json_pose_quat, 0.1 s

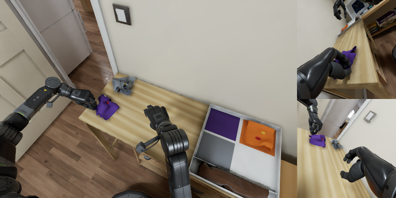R 469 53 993, 25 28 -93, 61 70 38, 33, tips 15 23 124, 24 71 125, 6 71 125, -10 40 66, -22 40 59. L 449 422 864, 11 -32 -94, -31 89 -34, 6, tips 15 -35 124, 24 -56 126, 6 -57 126, -10 -40 66, -21 -39 60. Base. Camera 182 -123 1613, 50 31 -81, 47 -88 -5
{"right": {"position": [0.469, 0.053, 0.993], "rotation": [0.070, 0.344, 0.919, 0.179], "gripper": 0.033, "thumb": [0.015, 0.023, 0.124], "index": [0.024, 0.071, 0.125], "middle": [0.006, 0.071, 0.125], "ring": [-0.010, 0.040, 0.066], "little": [-0.022, 0.040, 0.059]}, "left": {"position": [0.449, 0.422, 0.864], "rotation": [0.027, -0.162, 0.972, -0.170], "gripper": 0.006, "thumb": [0.015, -0.035, 0.124], "index": [0.024, -0.056, 0.126], "middle": [0.006, -0.057, 0.126], "ring": [-0.010, -0.040, 0.066], "little": [-0.021, -0.039, 0.060]}, "base": [0.000, 0.000, 0.000]}

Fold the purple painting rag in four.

{"right": {"little": [-0.021, 0.040, 0.059]}, "left": {"position": [0.449, 0.422, 0.865], "gripper": 0.000, "thumb": [0.015, -0.039, 0.124], "index": [0.024, -0.050, 0.126], "middle": [0.006, -0.052, 0.126]}}
